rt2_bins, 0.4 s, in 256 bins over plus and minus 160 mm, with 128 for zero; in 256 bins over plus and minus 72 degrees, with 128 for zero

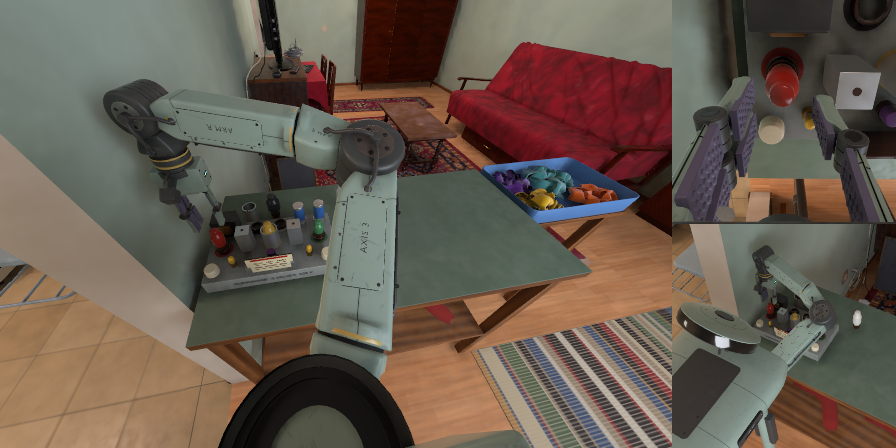R 664 215 160, 1 0 -100, 1 -100 0, 41. Base. Camera 236 -15 529, 69 -13 -71, -18 -98 0

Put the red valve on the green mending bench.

0 128 129 117 128 128 128 169 128 128 128
